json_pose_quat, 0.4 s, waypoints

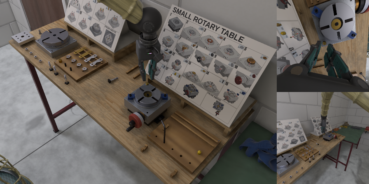R 775 -484 990, 0 0 -100, -80 60 0, 21. Base. Camera 181 -946 1650, 53 45 -71, 65 -76 0
{"arm": {"position": [0.775, -0.484, 0.990], "rotation": [0.001, 0.447, -0.895, 0.001], "gripper": 0.021}, "base": [0.000, 0.000, 0.000]}

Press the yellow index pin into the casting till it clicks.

{"arm": {"position": [0.749, -0.533, 1.013], "rotation": [0.001, 0.623, -0.782, -0.003]}}
